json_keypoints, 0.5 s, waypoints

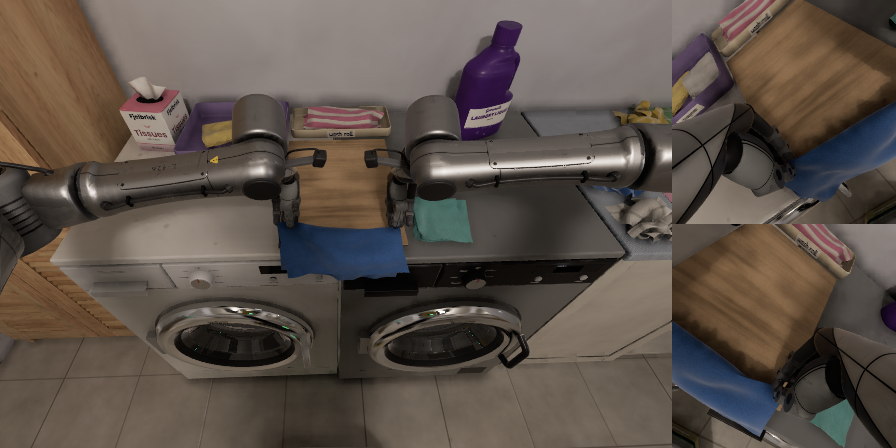R 569 -123 59, -37 0 -93, 93 0 -37, 0, tips 19 49 131, 25 58 135, 6 59 134, -11 55 132. L 568 94 61, -37 0 -93, -93 0 37, 0, tips 18 -48 132, 24 -62 135, 7 -61 135, -11 -57 131. Base. Head 0 49. Camera 134 0 554, 66 0 -76, 0 -100 0
{"right": {"points": [613.4, -122.3, 170.4, 560.0, -122.7, 62.5, 578.6, -122.8, 55.1], "thumb": [18.6, 49.0, 131.2], "index": [25.0, 58.0, 134.7], "middle": [5.7, 58.6, 134.5], "ring": [-10.9, 54.9, 131.6]}, "left": {"points": [611.7, 93.1, 172.7, 558.4, 93.6, 64.8, 577.0, 93.5, 57.4], "thumb": [18.3, -47.6, 131.8], "index": [24.1, -62.4, 134.9], "middle": [6.5, -61.1, 134.8], "ring": [-11.2, -57.3, 131.5]}, "base": [0.0, 0.0, 0.000], "head": [0.000, 0.851]}

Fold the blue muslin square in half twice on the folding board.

{"right": {"points": [657.3, -123.1, 167.7, 602.4, -123.2, 60.5, 620.9, -123.1, 52.9], "thumb": [18.5, 60.1, 126.5], "index": [22.8, 50.5, 131.1], "middle": [5.7, 54.8, 132.4], "ring": [-10.9, 54.8, 131.6]}, "left": {"points": [656.1, 94.1, 168.9, 601.5, 94.3, 61.6, 620.0, 94.4, 54.1], "thumb": [19.2, -58.9, 126.8], "index": [22.8, -53.0, 131.7], "middle": [6.2, -56.4, 132.6]}, "base": [0.0, 0.1, 0.000]}
